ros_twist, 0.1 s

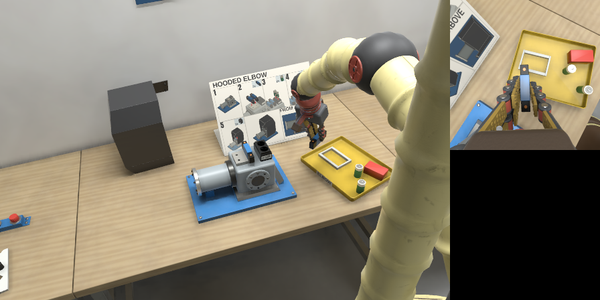R 815 144 166, 34 -23 -91, -58 -81 -2, 17. Base. Camera -212 300 969, 76 13 -64, 10 -99 -9

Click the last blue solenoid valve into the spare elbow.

twist: {linear: {x: -0.067, y: 0.183, z: 0.118}, angular: {x: 0.00, y: 0.01, z: 0.67}}
gripper: {position: 0.009}
cmd_vel: {linear: {x: 0.000, y: 0.000}, angular: {z: 0.00}}
